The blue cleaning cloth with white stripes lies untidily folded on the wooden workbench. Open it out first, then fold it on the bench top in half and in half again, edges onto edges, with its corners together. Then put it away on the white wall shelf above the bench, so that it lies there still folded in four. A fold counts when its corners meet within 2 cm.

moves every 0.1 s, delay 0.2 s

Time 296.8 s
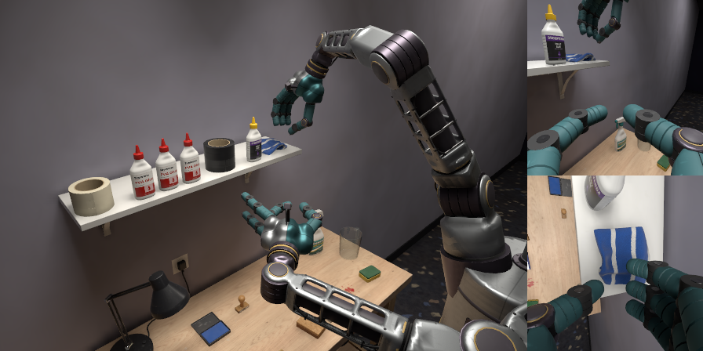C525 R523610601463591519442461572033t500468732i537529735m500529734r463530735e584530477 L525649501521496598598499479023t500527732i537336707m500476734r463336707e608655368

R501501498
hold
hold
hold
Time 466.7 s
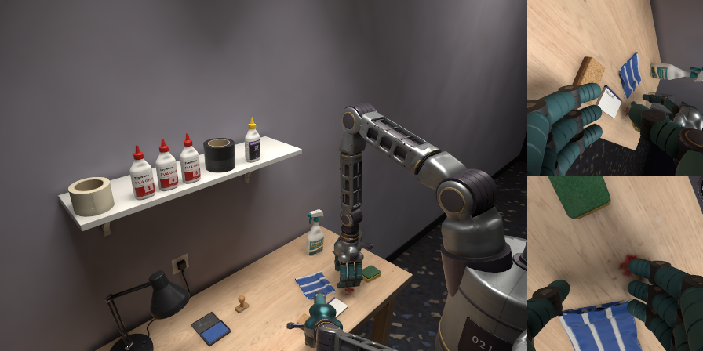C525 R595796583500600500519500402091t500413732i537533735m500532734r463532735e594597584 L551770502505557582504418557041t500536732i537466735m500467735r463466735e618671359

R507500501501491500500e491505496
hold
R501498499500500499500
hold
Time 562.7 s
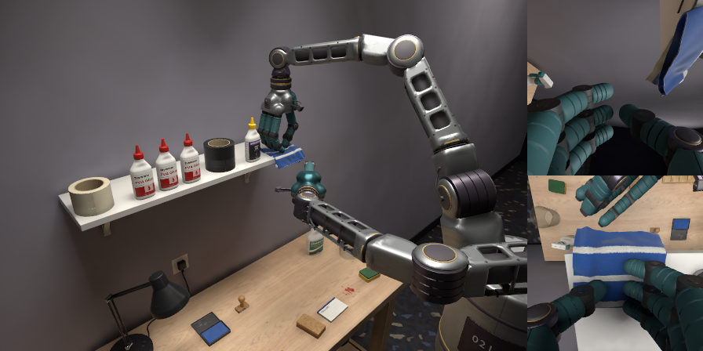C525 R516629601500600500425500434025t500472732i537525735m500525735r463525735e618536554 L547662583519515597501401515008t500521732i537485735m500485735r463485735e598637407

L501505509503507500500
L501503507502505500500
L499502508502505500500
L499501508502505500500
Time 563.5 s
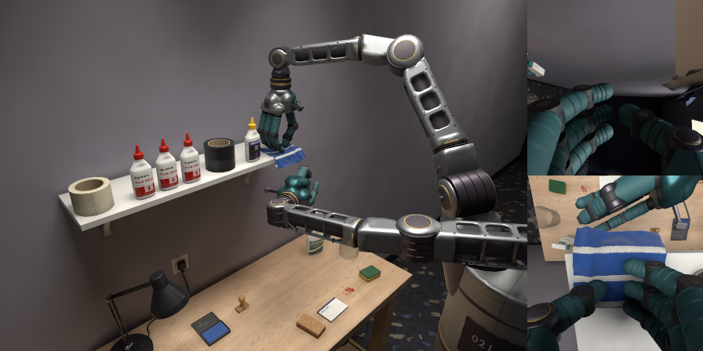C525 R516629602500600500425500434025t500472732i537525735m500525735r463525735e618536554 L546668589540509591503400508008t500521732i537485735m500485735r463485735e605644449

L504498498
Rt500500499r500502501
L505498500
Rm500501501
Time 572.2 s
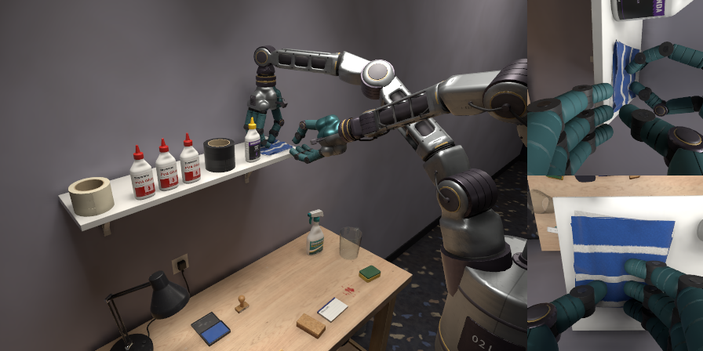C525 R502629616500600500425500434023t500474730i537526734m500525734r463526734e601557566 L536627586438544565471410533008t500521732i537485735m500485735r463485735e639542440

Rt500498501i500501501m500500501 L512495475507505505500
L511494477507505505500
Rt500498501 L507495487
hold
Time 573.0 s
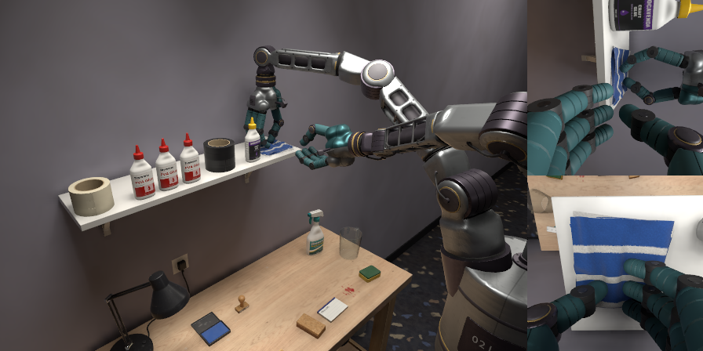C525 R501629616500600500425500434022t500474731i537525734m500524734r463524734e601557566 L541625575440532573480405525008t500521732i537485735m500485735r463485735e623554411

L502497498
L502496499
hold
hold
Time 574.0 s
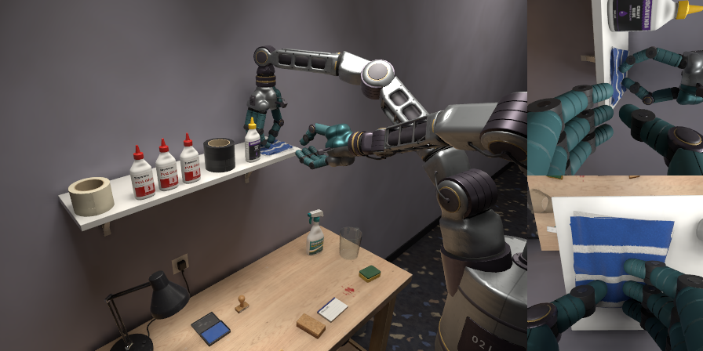C525 R501629616500600500425500434023t500473731i537525734m500524734r463524734e601557566 L541624574440531573480405524008t500521732i537485735m500485735r463485735e623553410

R503501500i500504500m500505500
Rt500496500r500504500
Ri500503500m500504500r500504500
R503499500t500496501r500504501
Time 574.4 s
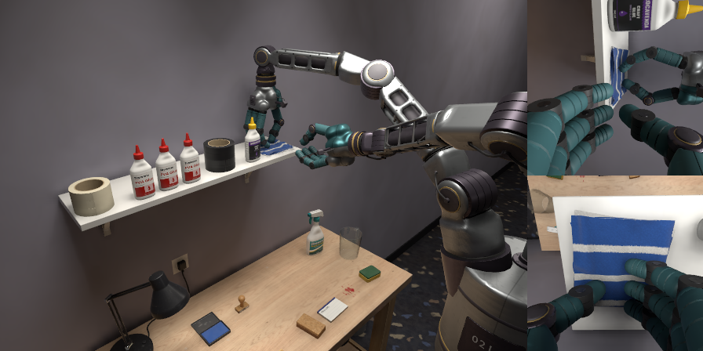C525 R502628616500600500425500434029t500470732i537528734m500527734r463527734e601557566 L541624574440531573480405524008t500521732i537485735m500485735r463485735e623553410

R503497500i500503500m500503501r500504501
R503494500m500503501r500504501
R503491499t500502499i500499500m500499500r500501500
R504489499t500506498i500496499m500497499r500497499
R507488498t500508498m500496499r500495499
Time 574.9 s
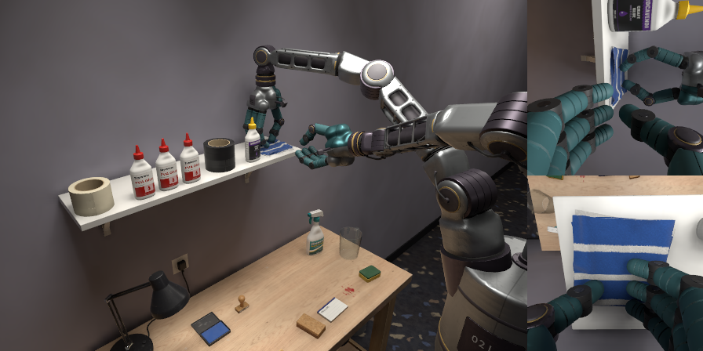C525 R501628616500600500425500434035t500467732i537530734m500530735r463530735e601557566 L541624574440531573480405524008t500521732i537485735m500485735r463485735e623553410

R512485497i500497499
R517482497t500497501i500501501m500501501r500500501e505491495
R521480497i500502501r500502501e508489495
R522479496e509491496
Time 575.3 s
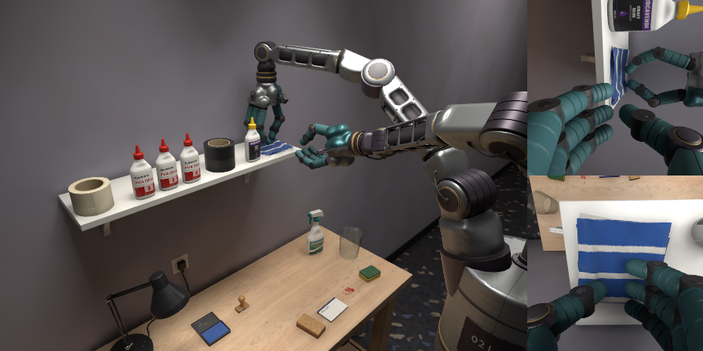C525 R503624616500600500425500434026t500473730i537527733m500528734r463527734e602555565 L541624574440531573480405524008t500521732i537485735m500485735r463485735e623553410

R522480496
R519483496
hold
R505496499
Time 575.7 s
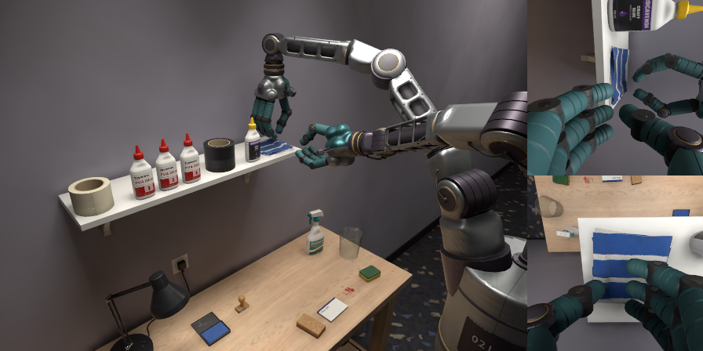C525 R511616614500600501425500434031t500469731i537529734m500529735r463529735e609547561 L541624574440531573480405524008t500521732i537485735m500485735r463485735e623553410

hold
hold
hold
hold
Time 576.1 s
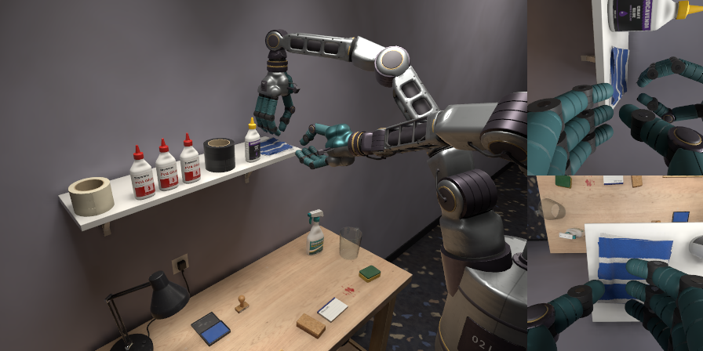C525 R513614614500600500425500434031t500469731i537529734m500529735r463529735e610545560 L541624574440531573480405524008t500521732i537485735m500485735r463485735e623554410

R505497499
R506497500
R506498500
hold
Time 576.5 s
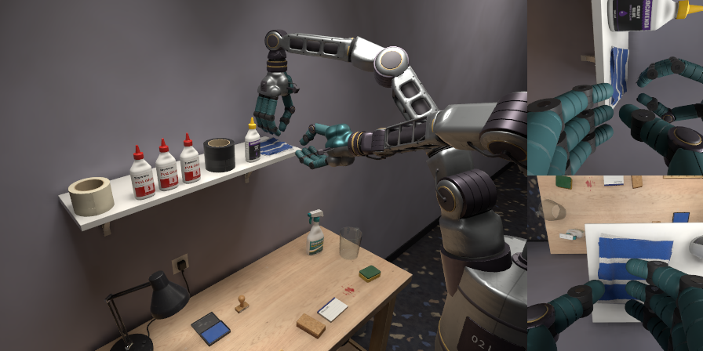C525 R513614614501600500425500434031t500469731i537529734m500529735r463529735e610545560 L541624574440531573480405524008t500521732i537485735m500485735r463485735e623553410

R503498500
hold
R504497500500499500500
R515496503500493500500
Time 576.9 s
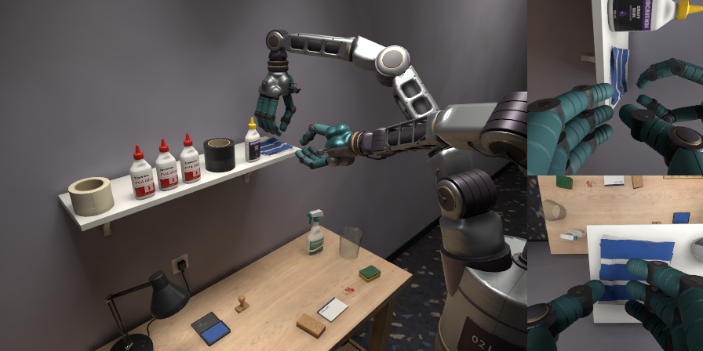C525 R514614614500600500425500434031t500469731i537529734m500529735r463529735e611545560 L541624574440531573480405524008t500521732i537485735m500485735r463485735e623553410

R528493507500486501500
R537491509500483501500
R538490509500482501500 L505497500
R537491509499482500500
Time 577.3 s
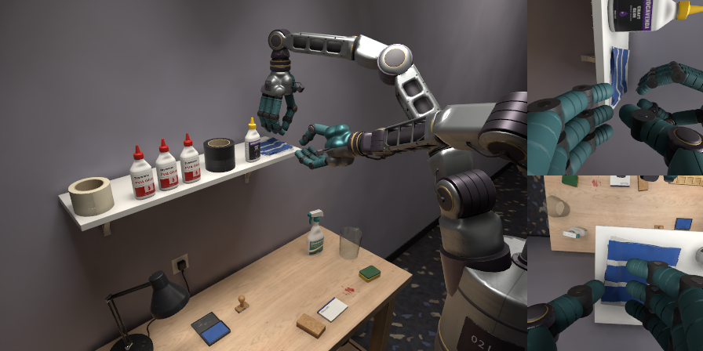C525 R518613616501600500432501427032t500469731i537529734m500529735r463529735e615542560 L541624574440531573480405524008t500521732i537485735m500485735r463485735e623553410

R534493509499482499500e515497501 L502499499
R532498509499482499500e514497500
R530501508500482500500
R528504506500484502500e517494497
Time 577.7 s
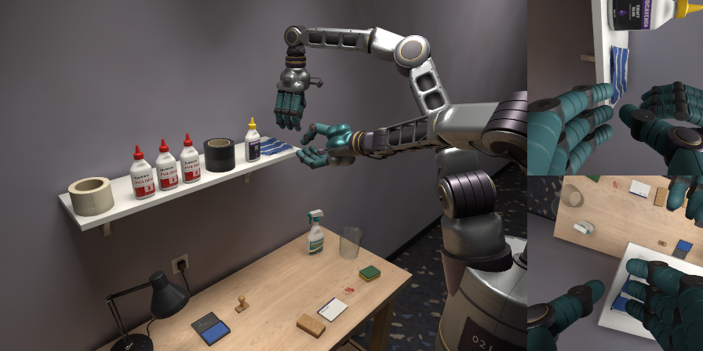C525 R532610619499600501454500411032t500469731i537529734m500529735r463529735e626536557 L542624574440531573480405524008t500521732i537485735m500485735r463485735e623553410

R525505504500486504500e517492495
R523507503500486505500e520494498 L503497499
R522510503500485506500e525498503
R522515503499484507500e529503508
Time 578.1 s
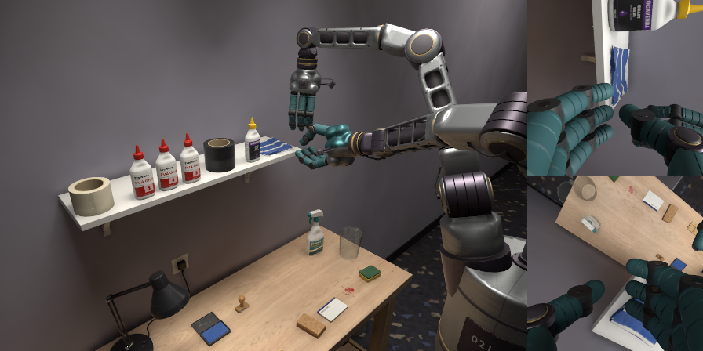C525 R542613623496600501477500403032t500469731i537529734m500529735r463529735e635530552 L541624574440531573480405524008t500521732i537485735m500485735r463485735e623554410

R522517504499484507500e532507513
R520517503500483507500
R517518502500483507500
R514524499499485508500
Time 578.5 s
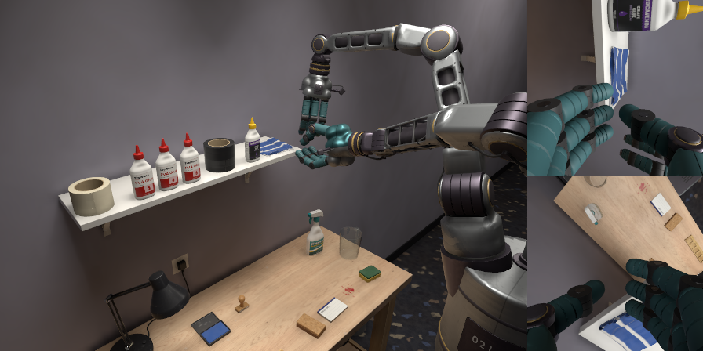C525 R550619624487599499501499400032t500469731i537529734m500529735r463529735e647529552 L541624574440531573480405524008t500521732i537485735m500485735r463485735e623554410

R510533496497487509500
R507539494497488509500
R504542493497488509500
R501533493498491508500e519524523
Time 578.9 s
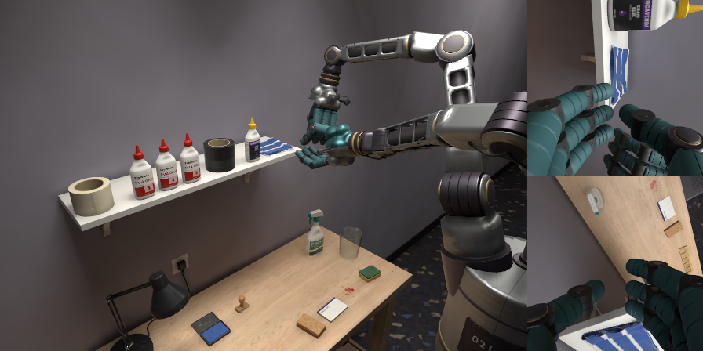C525 R555630624477597495524500403032t500469731i537529734m500529735r463529735e663535559 L542624574440531573480405524008t500521732i537485735m500485735r463485735e623554410

R501515496
hold
R502496497
hold
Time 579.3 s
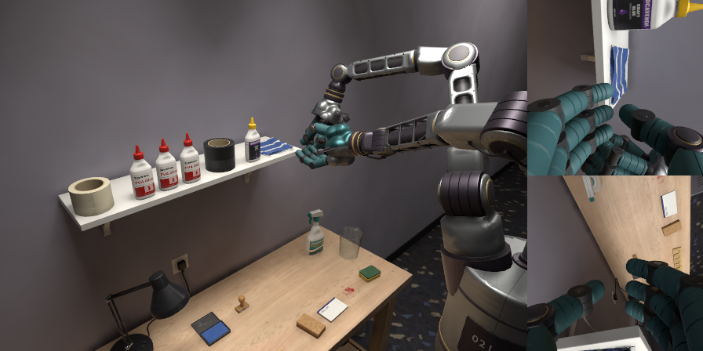C525 R555644622468594488536500407032t500469731i537529734m500529735r463529735e673543567 L542624575440531573480405525008t500521732i537485735m500485735r463485735e623553410

R501499499
hold
R500500501
hold
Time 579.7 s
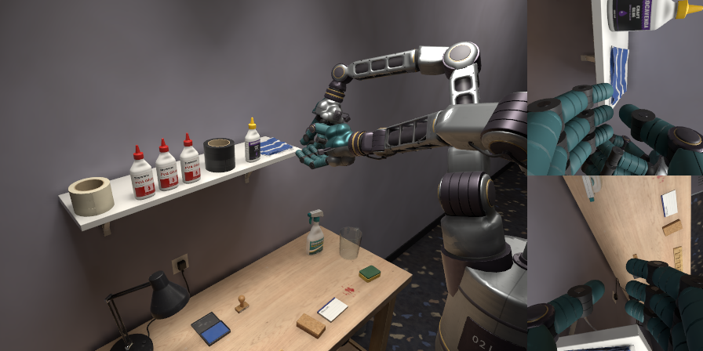C525 R555644622468594488536501407032t500469731i537529734m500529735r463529735e673543567 L542624574440531573480405524008t500521732i537485735m500485735r463485735e623553410

R500499499
R501498498500500500500
hold
hold
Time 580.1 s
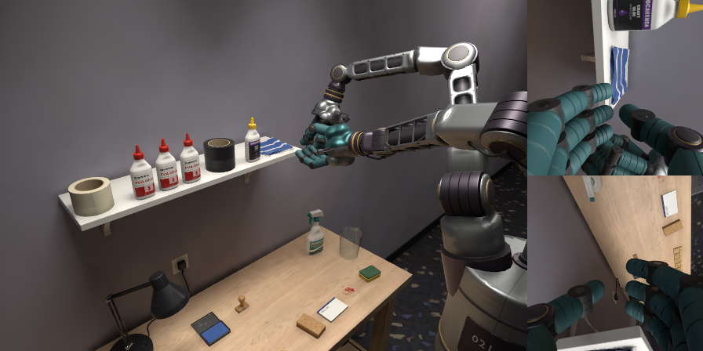C525 R554644622468594488536500407032t500469731i537529734m500529735r463529735e672543567 L541624574440531573480405524008t500521732i537485735m500485735r463485735e623554410

R502478503501505496500
R502458507502511492500
R500448506503514490500
R497455504502514490500
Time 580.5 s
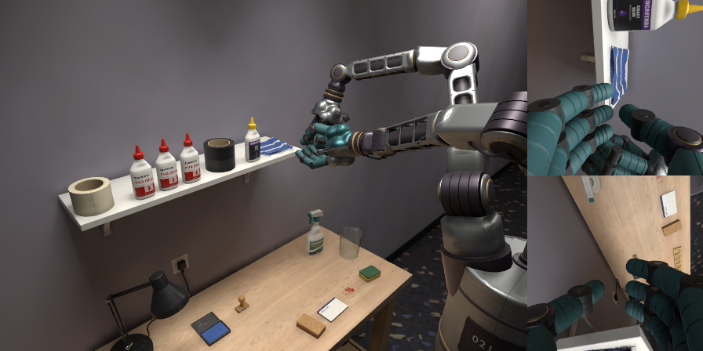C525 R555642623470595489534500406032t500469731i537529734m500529735r463529735e670542566 L542624574440531573480405525008t500521732i537485735m500485735r463485735e623554410

R491467502501515491500
R486478502500516492500
R482484501500517493500
R481484500500518493500
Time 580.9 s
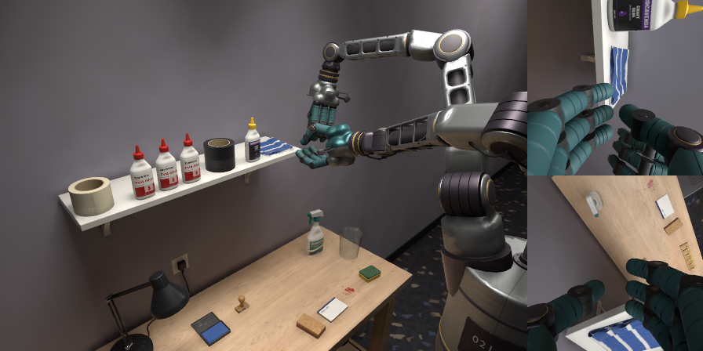C525 R553624625481598496513499401032t500469731i537529734m500529735r463529735e657532557 L542624574440531573480405524008t500521732i537485735m500485735r463485735e623553410

R482484499500518493500
R483483498501517494500
R483484498501516494500e472516514
R483485499501516494500e474523521 L503498499
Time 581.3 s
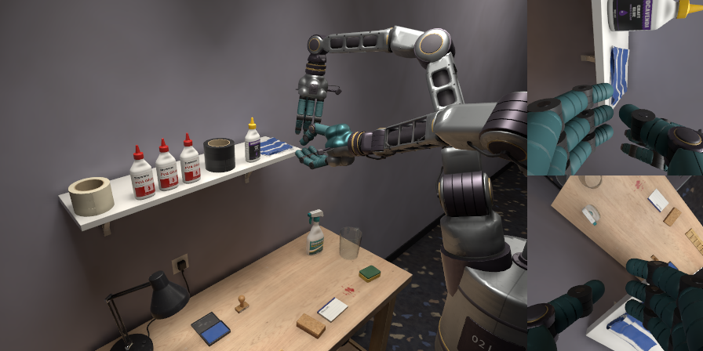C525 R545618626490600498487497401032t500469731i537529734m500529735r463529735e640532555 L541624574440531573480405524008t500521732i537485735m500485735r463485735e623554411

R483491501500517495500e472529526
R481497503500517495500e469532526
R480503504499516496500
R478508504498516496500
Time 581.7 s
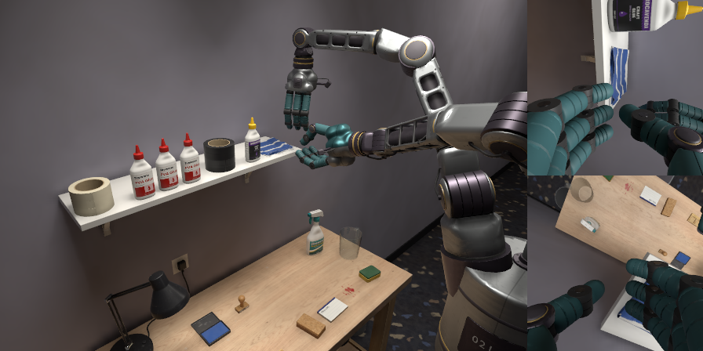C525 R537612626499600499463499407032t500469731i537529734m500529735r463529735e629539561 L542624574440531573480405524008t500521732i537485735m500485735r463485735e623553410

R478512504498516497500
R478513504498516497500
R479513504499516497500
R480513504499515497500
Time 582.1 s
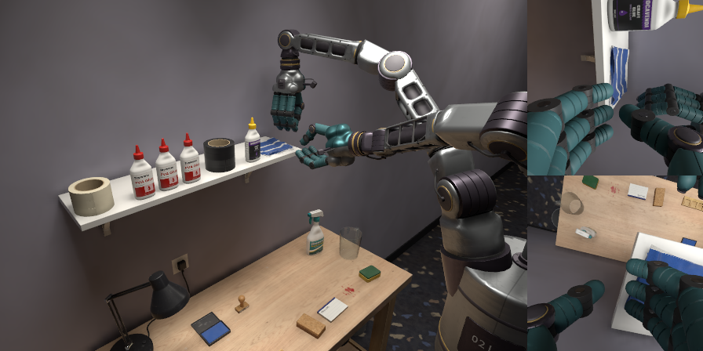C525 R528615628504600495441499419032t500469731i537529734m500529735r463529735e615551568 L541624574440531573480405524008t500521732i537485735m500485735r463485735e623553410

R486514503500511497500
R494514501500505499500
R501513499501501500500
R505510499
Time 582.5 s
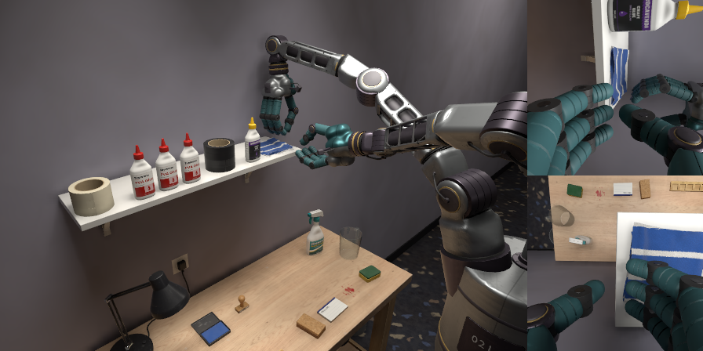C525 R519620630508599491425499434032t500469731i537529734m500529735r463529735e598565571 L541624574440531573480405524008t500521732i537485735m500485735r463485735e623553410

R505507499
R503505499
R502505500 L501499500
R502505500
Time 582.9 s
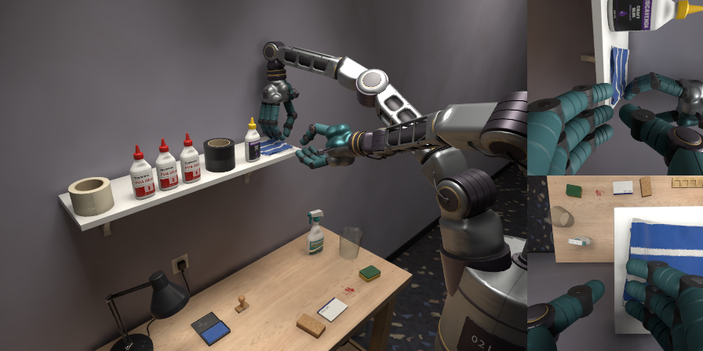C525 R518626629508599492425501434032t500469731i537529734m500529735r463529735e600565572 L542624574440531573480405524008t500521732i537485735m500485735r463485735e623553410

R503504500501500501500
R504502500502500502500
R505502499503500503500
R505502499503500503500r500502501
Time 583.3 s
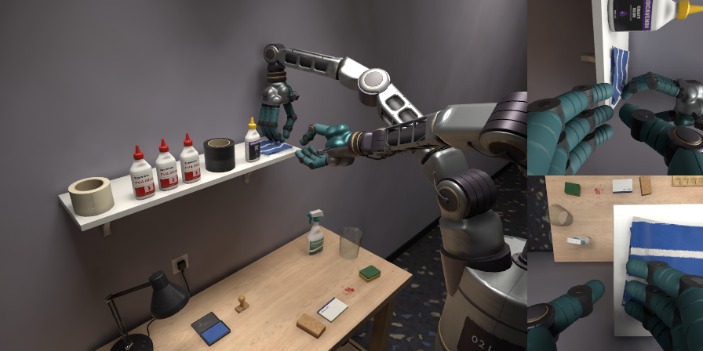C525 R518628629507599492425500434032t500469731i537529734m500529735r463528734e602564572 L541624574440531573480405524008t500521732i537485735m500485735r463485735e623554410

R505502500503500503500
R504502500503500503500
R504502500503500503500r500502501
R504502500503500503500
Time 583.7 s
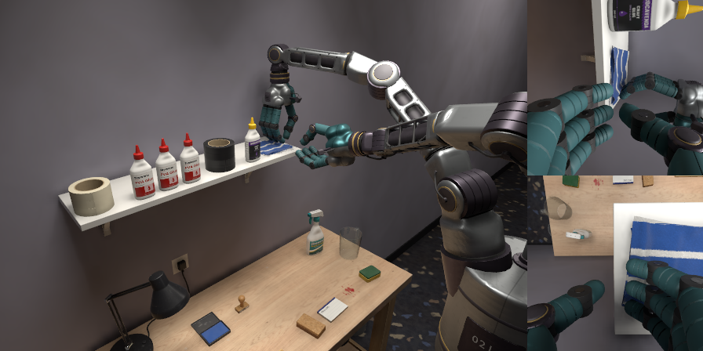C525 R518628629503600497425500434032t500469731i537529734m500529735r463528734e610558571 L542624574440531573480405524008t500521732i537485735m500485735r463485735e623554410

R504502500503500503500r500502501
Ri500501501r500502501
hold
R503502501501500500500r500500501
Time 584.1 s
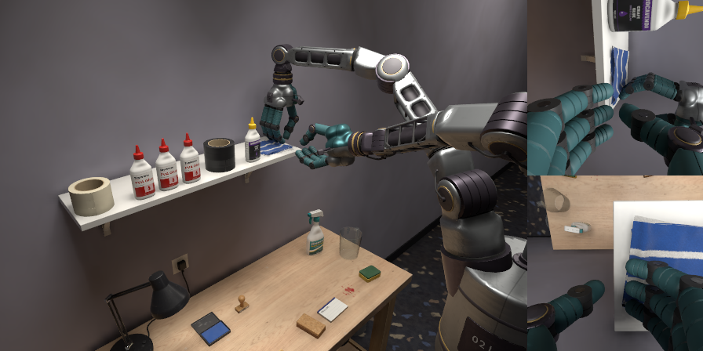C525 R519628629499600502425500434031t500469731i537528734m500528734r463529735e616552569 L541624574440531573480405524008t500521732i537485735m500485735r463485735e623554410

Rr500499499
R503502500
Rr500499499
Ri500502502
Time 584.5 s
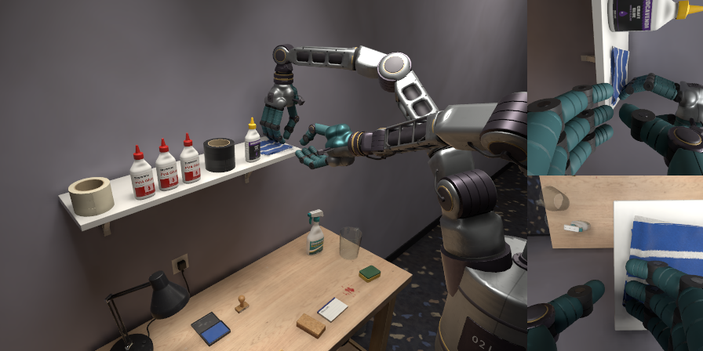C525 R519628629498600502425500434031t500469731i537528734m500529734r463530735e617551569 L541624574440531573480405524008t500521732i537485735m500485735r463485735e623554410

hold
R503501501
R503499501501500500500i500503502m500501501
R503497501
R503496500m500501500
R502493498
R501489496500500500500i500501500
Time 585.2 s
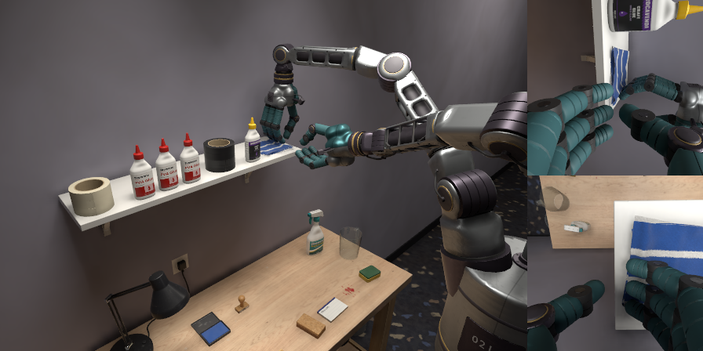C525 R519628629498600502425500434032t500469731i537529735m500529735r463529734e617551569 L541624574440531573480405524008t500521732i537485735m500485735r463485735e623554410

R500484492500500499500m500499499
R498481490499500499500i500499499m500499500
R497481487499500499500
R497482487499500499500
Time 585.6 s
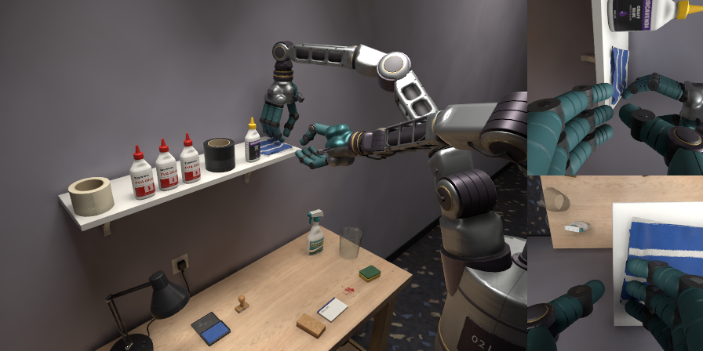C525 R518624628498600502425500434032t500469731i537530736m500529735r463529734e616550568 L541624574440531573480405524008t500521732i537485735m500485735r463485735e623553410

R496485484499500499500i500499499
R496488482
R496490480
R497490480
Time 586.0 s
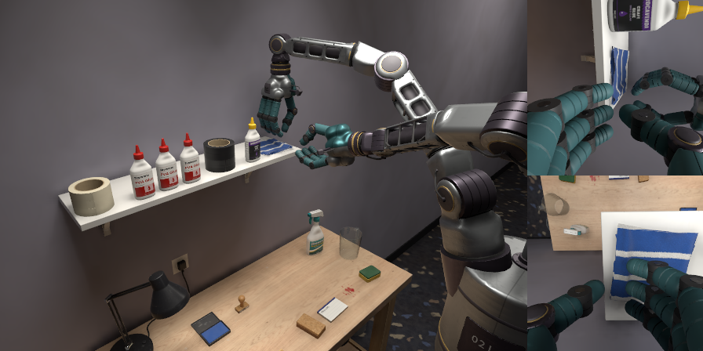C525 R516617622500600500425500434032t500469731i537529735m500529735r463529734e612550566 L541624574440531573480405524008t500521732i537485735m500485735r463485735e623553410

R498491485
R501495492
hold
R503499501
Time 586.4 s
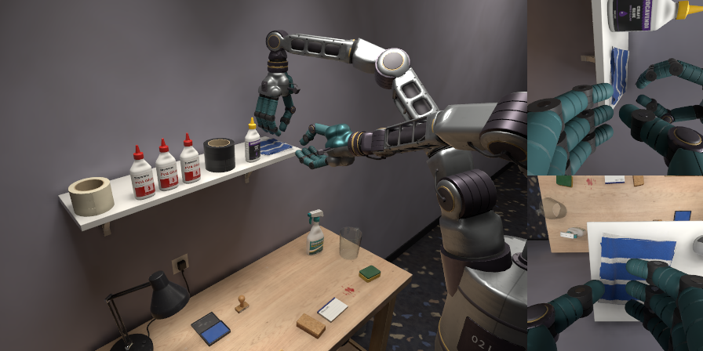C525 R513614614500600501425501434032t500469731i537529734m500529735r463529734e612547563 L541624574440531573480405524008t500521732i537485735m500485735r463485735e623553410

hold
hold
hold
R505497498
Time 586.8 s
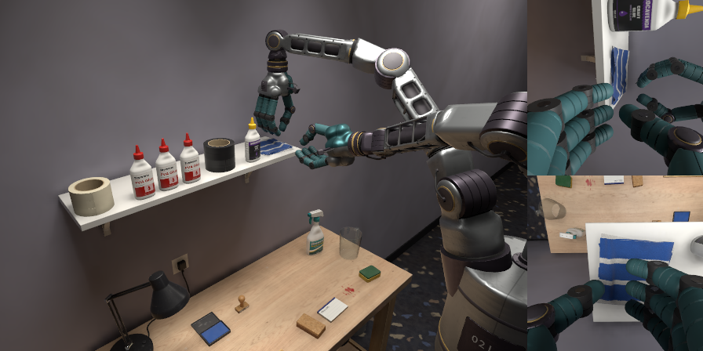C525 R513614614500600500425500434032t500469731i537529734m500529735r463529734e612547563 L541624574440531573480405524008t500521732i537485735m500485735r463485735e623554410

hold
hold
hold
hold
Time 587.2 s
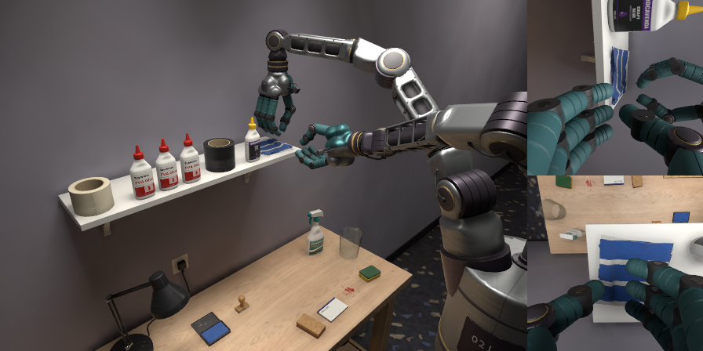C525 R513614614500600500425500434032t500469731i537529734m500529735r463529734e612547563 L541624574440531573480405524008t500521732i537485735m500485735r463485735e623553410

R498502501t500501500i500498500m500498500r500499500 L508504485
R492505502i500499500 L513510471500501501500
R490507502t500504499i500498500m500497499r500498500 L508518465500506501500
R488507501t500500501i500501500m500499500r500501500 L499525469500511500500
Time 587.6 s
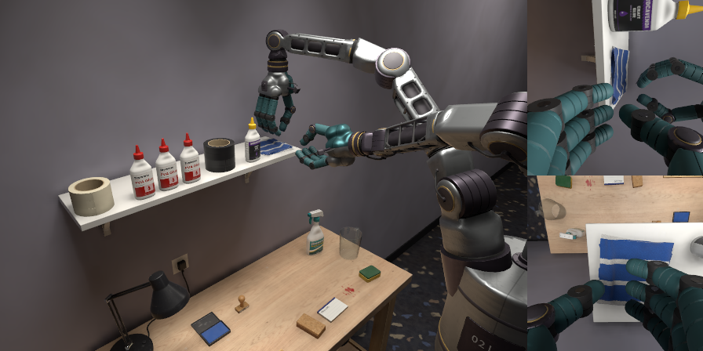C525 R513614614500600500425500434031t500469731i537528734m500529735r463529734e612547563 L542625572440532573480405525008t500521732i537485735m500485735r463485735e623553408

R488509502t500502500i500499500m500498500r500499500 L491530471499514499500
R488510503t500500501m500501500 L490531473499515499500
R491509504 L490531474499515499500
R494510503m500501500 L492531474500515499500
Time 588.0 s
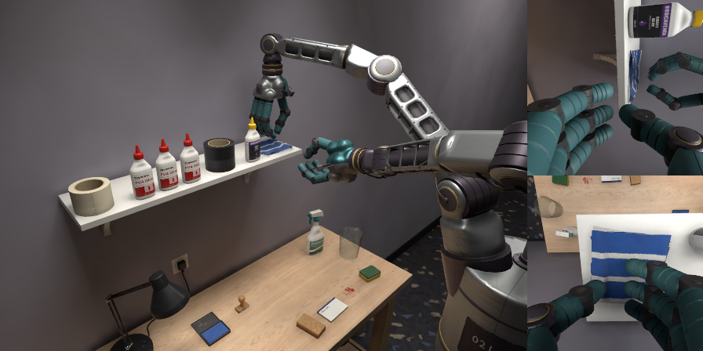C525 R507618615500600499425500434028t500470732i537528734m500526734r463528734e605554566 L543635559448532579483405528008t500521732i537485735m500485735r463485735e618564391

R495510503 L493531474500515499500
R495510501 L493528475500514500500
R498506501 L495517484500509500500
R501502501 L499506494
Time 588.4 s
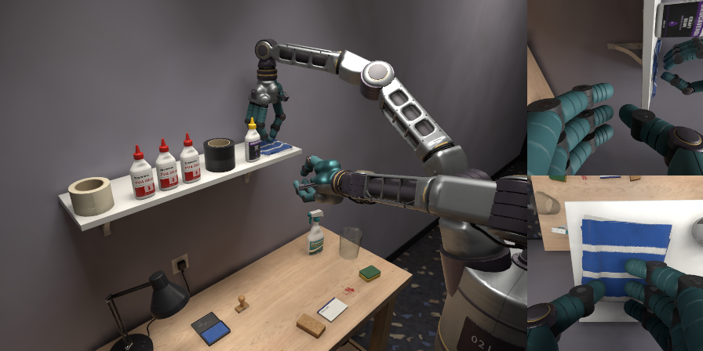C525 R503623617501600500425500434028t500471732i537527734m500527734r463527734e601558567 L539648549466534588488406532008t500521732i537485735m500485735r463485735e612582375

L503499501
hold
hold
R503498499500500500500 L502498499
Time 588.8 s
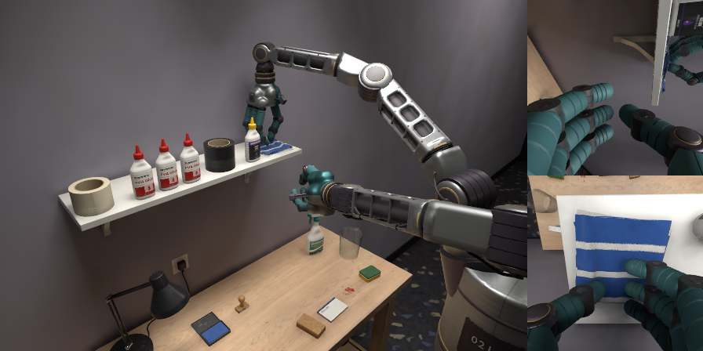C525 R501625617500600500425500434028t500471732i537527734m500527734r463527734e600559567 L537653545474534590491406533008t500521732i537485735m500485735r463485735e610590371

L501499499
L501499500
hold
hold
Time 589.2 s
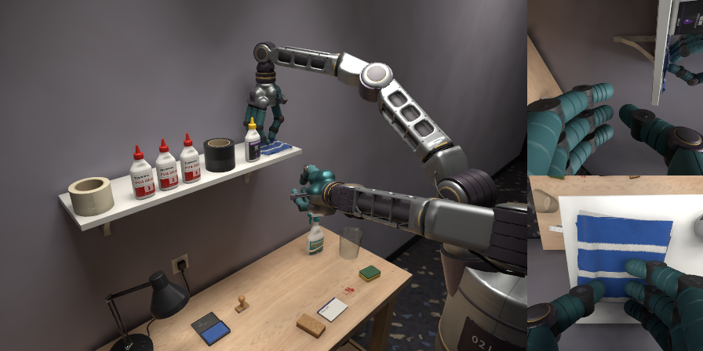C525 R501625617500600500425500434028t500471732i537527734m500527734r463527734e600559567 L538653545473534590491406533008t500521732i537485735m500485735r463485735e610590372

hold
hold
R503501499
R503506499
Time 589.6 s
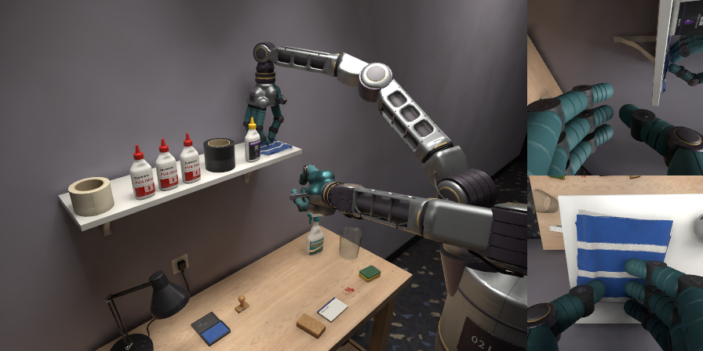C525 R501625617500600500425500434028t500471732i537527734m500527734r463527734e600559567 L538653546474534590491406533008t500521732i537485735m500485735r463485735e610590372

R503508500
R503507500
R503504500
hold
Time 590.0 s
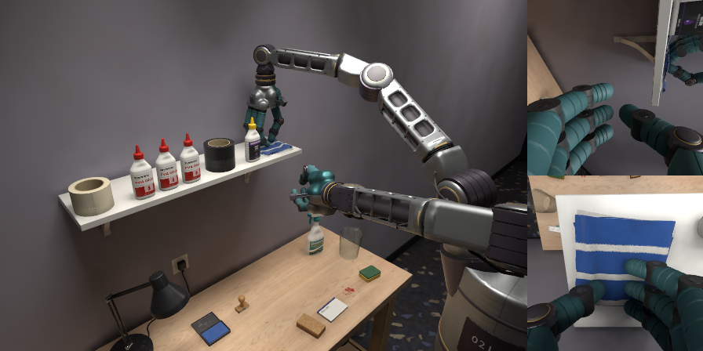C525 R501628617501600500425501434028t500471732i537527734m500527734r463527734e601559568 L538653545473534590491406533008t500521732i537485735m500485735r463485735e610590372

Rr500500501
hold
R503502499t500499500i500500501
R507502494
R512502489
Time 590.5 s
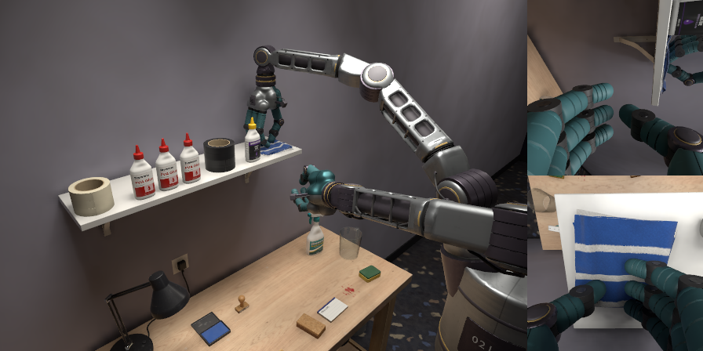C525 R502628617500600500425501434028t500471732i537527734m500527734r463527734e601559568 L538653545473534590491406533008t500521732i537485735m500485735r463485735e610590372

R515501486i500501501
R516501486
R516501486i500502501m500500501
R515501487r500501500
